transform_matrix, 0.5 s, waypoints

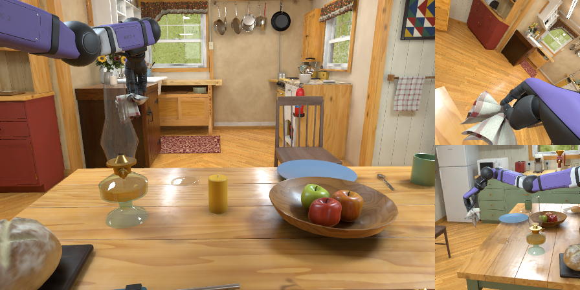R 637 -339 286, 0 -1 -100, 100 8 0, 0, tips 17 56 114, 27 63 123, 4 45 118, -12 52 120, -27 54 107. Base. Camera -501 -379 390, 94 -22 -26, -23 -97 -1
matrix: -0.075 0.997 0.005 0.637 0.997 0.075 -0.006 -0.339 -0.006 0.004 -1.000 0.286; gripper: 0.000; thumb: 0.017 0.056 0.114; index: 0.027 0.063 0.123; middle: 0.004 0.045 0.118; ring: -0.012 0.052 0.120; little: -0.027 0.054 0.107
base: 0.000 0.000 0.000

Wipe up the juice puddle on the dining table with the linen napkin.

matrix: -0.076 0.997 0.006 0.638 0.997 0.076 -0.005 -0.340 -0.005 0.006 -1.000 0.287; thumb: 0.020 0.074 0.102; index: 0.020 0.040 0.115; middle: 0.004 0.044 0.118; ring: -0.012 0.051 0.120
base: -0.037 -0.152 0.149
